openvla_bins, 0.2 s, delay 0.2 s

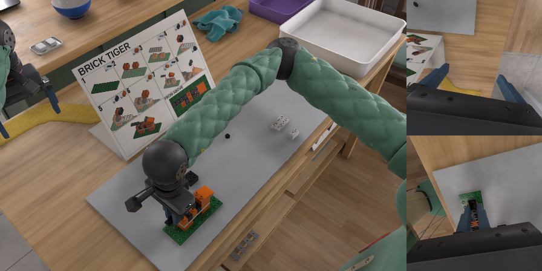R -71 192 844, 2 67 74, -75 -48 45, 15. L -392 -36 805, 2 67 74, -76 49 -42, 110. Camera 829, -2 -67 -74

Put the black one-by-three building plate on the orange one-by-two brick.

129 129 128 128 131 131 16 128 128 128 128 128 128 255
